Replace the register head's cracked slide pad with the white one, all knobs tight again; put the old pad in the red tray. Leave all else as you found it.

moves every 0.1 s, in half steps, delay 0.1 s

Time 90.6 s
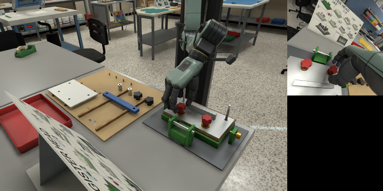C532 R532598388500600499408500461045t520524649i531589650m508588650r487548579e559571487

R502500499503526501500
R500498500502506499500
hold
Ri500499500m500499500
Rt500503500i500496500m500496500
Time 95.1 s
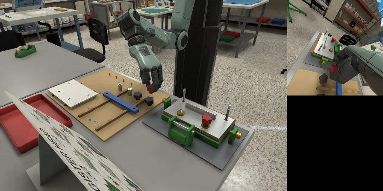C532 R504593415501600499545499411022t519535648i531575649m508577650r487552568e541571494

R422514578503538501500
R422516578501536502500
R423516575501536502500
R423514575503538501500
R424514577504536502500
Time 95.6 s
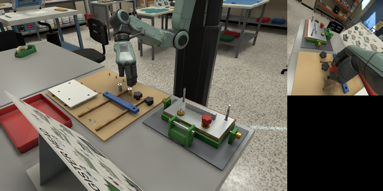C532 R480597439501600499507499400022t519535648i531575650m508577650r487552568e544572505

R424516577502532503500
R428518572501526502500
R438520558501514502500
R452526546
R469538530
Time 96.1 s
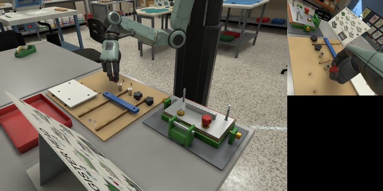C532 R464602455501600499488499401022t519535648i531575650m508577650r487552568e541572507

R484546515
R493540507
R498528501
R500514500
Rt500509497i500498499m499493497
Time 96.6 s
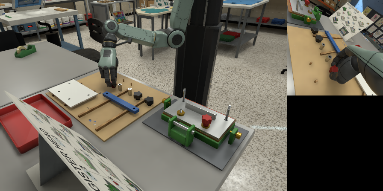C532 R460611459500600500489500401022t520535649i531575650m508577650r487552568e540572508

Rt500510497
Rt500512497i500497499m500492497
Rt500510498m500494498
Rt500503499i500499500m500498499
Rt500499500i500501500m499500500
Rm500501500
Rt500499500i500501500
Rt500499500i500502500m500501500
Rt500497500i500503500m500503500
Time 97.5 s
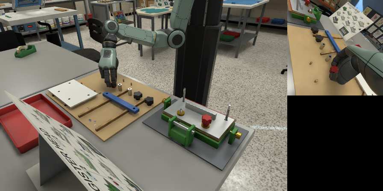C532 R460611459500600500488500401026t520533648i531576649m508579650r487552568e540572508

Rt500493500i500508500m500508500r500499503
R500496500t500492500i500510500m500509500r500499506
R502480499t500495500r500499506
R502460496m500502500r500499506
R511454488r500499506
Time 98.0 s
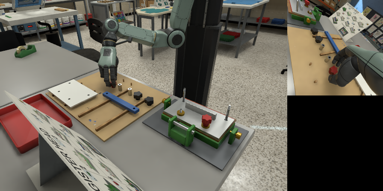C532 R460608458500600500488500401044t519525648i531587649m508588650r487550574e540572508

R523458477502504499500r500498505
R545468456502514499500r500499503
R562476438500526500500
R572484431500530500500
R574488427497532499500
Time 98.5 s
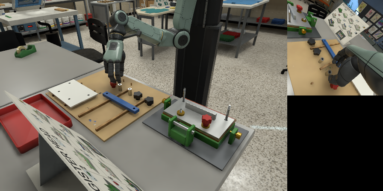C532 R471599447500600501475501403045t519524648i531588649m508588650r487548580e546573508

R571492429497530499500
R565492435498528501500
R563492439498528501500
R563492439497528499500
R562492438499526498500
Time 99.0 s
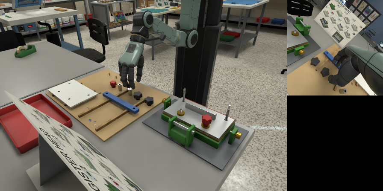C532 R491597429500600501448500415045t519524648i531588649m508588650r487548580e558574511

R562492438499526498500
R562492438497526499500
R562492438497526499500
R562492438500528500500
R565492435500528500500
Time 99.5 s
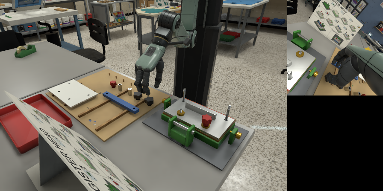C532 R508594412500600500428500431045t519524648i531588649m508588650r487548580e558574509

R571490429499530498500
R576490426499532498500
R576490423501534497500
R576490423501534497500
R576488423500532500500
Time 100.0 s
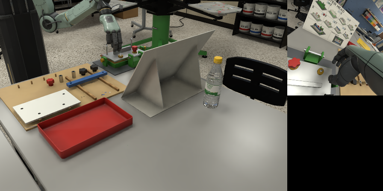C531 R466619579500600500533500406045t519524648i531588649m508588650r487548580e374597614

R578490568500528500500
R572490563
R562492553502504499500
R548494542
R536494530
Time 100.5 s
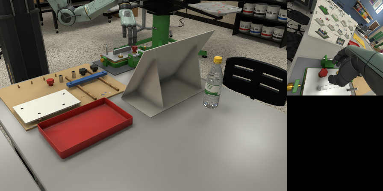C531 R484616595500600499520499402045t519524648i531588649m508588650r487548580e394589620

R519496515
hold
hold
hold
hold
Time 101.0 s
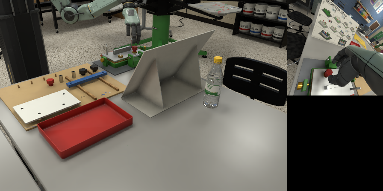C531 R487616597500600500520500402045t519524648i531588649m508588650r487548580e396588621

hold
R500516500
R500530500501498502500
R500536500
R500536500500500500500
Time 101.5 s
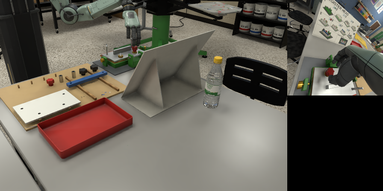C531 R487620597500600500521500402045t519524648i531588649m508588650r487548580e395589621

R498532501
R498522501
R500510500
hold
hold
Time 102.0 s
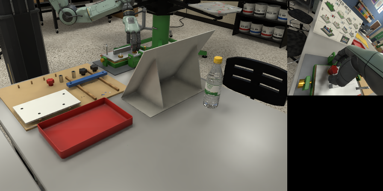C531 R487626597500600500521500402045t519524648i531588649m508588650r487548580e393590621

Rt500501500m501498500
Rt500505500i500496500m501495500
Rt500508500i500493500m500492500
Rt500510501i500490501m500490500
R500500500t500510500i499490500m500493500
Rt500499500i499496500m500495500
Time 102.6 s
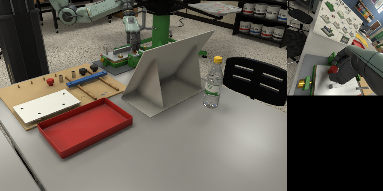C531 R487626597500600500521500402027t519533649i531579650m508578650r487548580e393590621

Rt500501500m500499500
R500500500500494500500t501512497i499495499m500495498r500500498
R500500500500464500500t502522494i499490497m499491496r500500496
R500500500500434500500
R500500500500424500500t502521493i499490497m500491496r500500496
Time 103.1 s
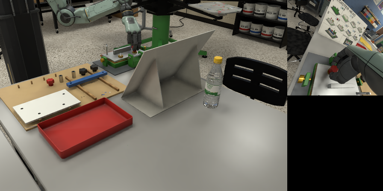C531 R487626597499600500539500408022t520535649i531576650m508576650r487548577e390591620

R499500498500424500500t501524492i498489496m500489495r500500497
R500500497502428499500t501526491i498488496m500488495r500500497
R502498499500432497500i498487496r500501497
R502498499500442497500i498488496r500501497
R502498499502468499500r500501497
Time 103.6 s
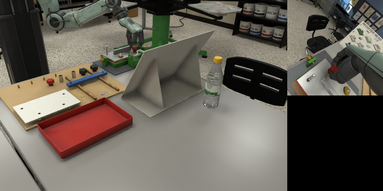C531 R487627597499600499588500453021t521535648i531576649m508576649r487549572e378596615

R502498499502490499500
Rr500501498
hold
Rt500518495i499492498m500492497
Rt500504499i500498499m500498499r500500501
Rt500499500i500501500m500501500r500499501
hold
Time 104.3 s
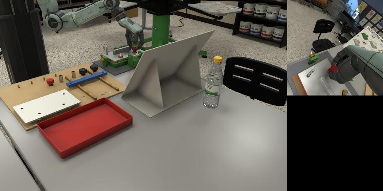C531 R487626597500600500592500461023t521534649i532576649m508576649r487550569e376597614

R500500500i500501500m500501500
Rt500500499i500501500m500501500
R500500500500492500500t500498500i500504500m500504500
R500500500500466500500t499494500i499508500m500508500r500499504
R502500499500448500500t499498500i499502500m500503500r500499506
R510500497500462500500t499499500i500501500m500501500r500499506
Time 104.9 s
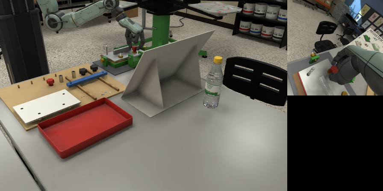C531 R487626597500600500596500472032t520530649i531582650m508582649r487549570e376597613

R520498497r500500505
R517498499
R509500498500500500500t500506499r500500502
R504500499t500509499
Rt500511499
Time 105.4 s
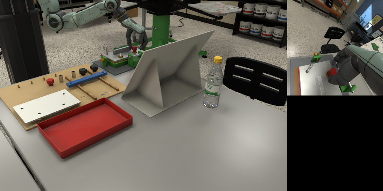C531 R490626597499600499599501489041t519522649i531583650m508583649r487548578e379595611

R505500496t500512498
R507500487t500513498
R512500476t500514498
R523500474t500516497
R532500480t500517497
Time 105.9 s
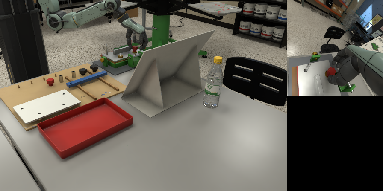C531 R490626595499600499599501489041t520523649i531583650m508583649r487548578e380595610

R536500495t503518497
R534500511t506514498
R526498523
R512498529t503499501
R499500528t500491502r500500501
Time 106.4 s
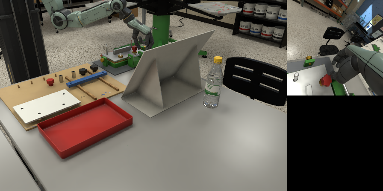C531 R498626594499600500599501489023t520541646i531583650m508583649r487548578e387592609

R490500526t499490502
R480500520t499490501
R471502512t499489501
R466504501t498487502
R466504489t496485502
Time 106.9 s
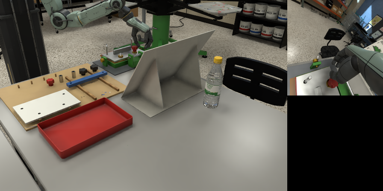C531 R495625601500600499599500489025t523538647i531583650m508583649r487548579e382594612

R472504474t493484502
R485502464t491487501
R499502460t489493501
R513502467t491501500
R524500479t495506500
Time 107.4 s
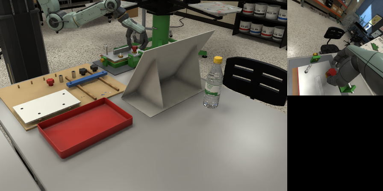C531 R490626595500600500599500489045t519518649i531583650m508583649r487548579e380595610

R528500491t499507499
R528498503t502508499
R525498516t504509499
R520498525t507510500
R509500534t510509500
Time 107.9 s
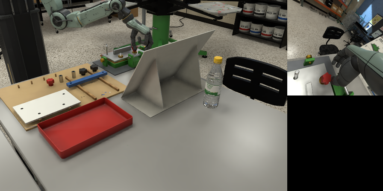C531 R498626593500600499599500489037t509526648i531583650m508583649r487548579e387592609

R495502536t512505501
R481502535t512498501
R469502522t509494501
R464504505t505491501
R470502491t500492501
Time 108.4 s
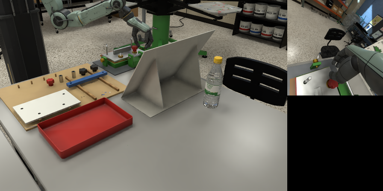C531 R496626601500600499599500489027t524536648i531583650m508583649r487548579e384594612

R474502480t497491502
R485500471t493492502
R493502465t491494501
R506502462t489497500
R521502466t488503499
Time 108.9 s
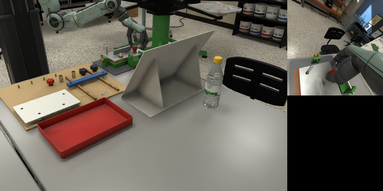C531 R490625597500600500599500489041t529523650i531583650m508583649r487548579e380595611

R531502481t489509499
R536500497t493513498
R531498514t498514498
R524496524t503512499
R512498531t507510499
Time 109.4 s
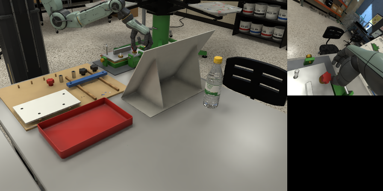C531 R497626593499600500599501489038t510526648i531583650m508583649r487548579e386593609

R500500536t510505500
R486502531t510499501
R476502524t509494502
R467502510t506491503
R465504497t503489503
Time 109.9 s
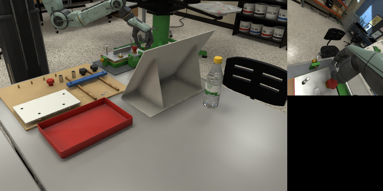C531 R496625600500600499599500489023t520541646i531583650m508583649r487548579e385593611

R469504483t499487503
R478504474t495487502
R487502477t492489501
R495502484t489492500
R498502491t488498499
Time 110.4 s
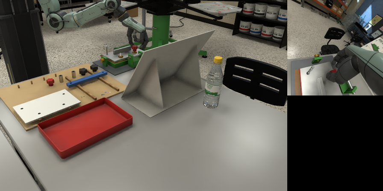C531 R490625598500600500599500489038t528526650i531583650m508583649r487548579e380595611

Rt490502499
Rt492505499
R496498498t494500499i500506500m500506500
R484498499t496501499
R482500499500512500500
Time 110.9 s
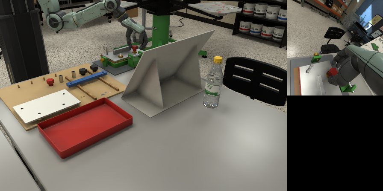C531 R489626597500600500599500489043t516522649i531584650m508584649r487548579e379596611

R488500501500538500500t503501500
R497500502500558500500t505502500
R501500502500566500500
R503500500500568500500
R502500499498568501500
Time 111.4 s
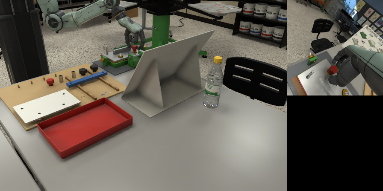C531 R487626597500600500588500452046t519524648i531588650m508589650r487548579e377596615

R500500500498572501500
R501500502498576501500
R501500502498578501500
R501498502498568501500t500502500i500498500m500498500
R500498500500536503500t500505500i500495500m500494500
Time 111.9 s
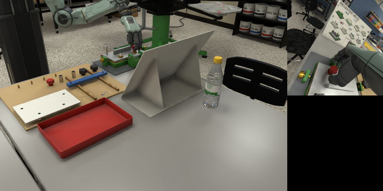C531 R487626597500600500536500407045t519524648i531589650m508589650r487548579e389592620

Rt500508500i500492500m500491500
Rt500510500i500490500m500490500
R500498500500500500500t500510500i500490500m500491500
Rt500497500i500496500m500496500
R503500500500486500500t501500500i499500500m501500500
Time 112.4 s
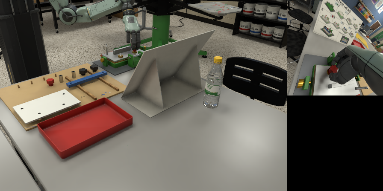C531 R487625597500600500521500402025t519533649i531577650m508576650r487548579e393589621

R501502502500454500500t501507498i499498499m500498499r500500499
R498500501500428500500t501514497i499494498m500495498r500500496
R497498500502422499500t501515496i499493498m500493497
R499500498500426497500i499492498m500492497r500500496
R500500500500430497500r500500497
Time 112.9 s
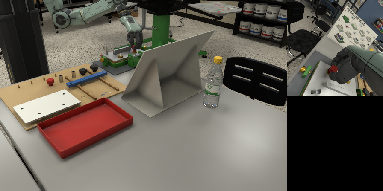C531 R487626597499600500567501426023t521535648i531577650m508576649r487548576e381595617

R500500500502432499500t499513497r500500497
R500500500502432499500r500501497
R500500500500432500500
R500500500500434500500t499514496r500501497
R500500500502434499500
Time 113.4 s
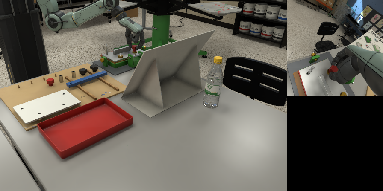C531 R487626597499600499599501483023t520534648i531576650m508576649r487549571e377596611

R500500500502432499500r500501497
R500500500500432500500
R500500500500430500500
R500500500501426502500r500501499
R502500499501424502500
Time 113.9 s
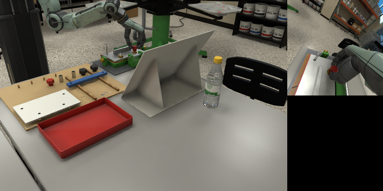C531 R487626597500600499588500547022t520534648i531576650m508576649r487551568e386592604

R502500499501430502500
R500500500501458502500
R500500500500486500500
R500500500500498500500
hold
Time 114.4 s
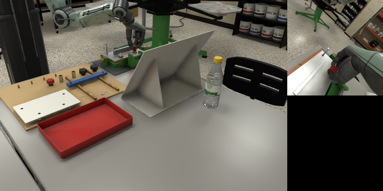C531 R487626597501600499562500579022t520534648i531576650m508575649r487551567e393588600

Rt499510498i499496499m500496499
Rt500503500i500499500m500499500
Rt500499500i500501500m500501500
hold
Rt500499500i500501500
Rt500499500i500501500m500501500
R500500500500508500500t500497500i500503500m500504500
